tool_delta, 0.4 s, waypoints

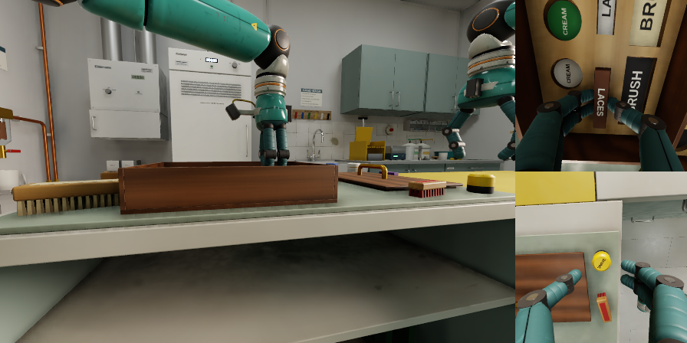R 436 -5 383, 0 100 0, 21 0 -98, 56, tips 0 -37 145, 12 36 146, -12 36 146. L 23 39 382, 0 100 0, -21 0 98, 15, tips 0 16 145, 12 -16 146, -12 -16 146. Base. Camera 944, 0 9 100, 100 0 0

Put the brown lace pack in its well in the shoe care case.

R500500500500500500501t500500500i500500500m500500500 L500500507500500500485t500489496i500507498m500507498
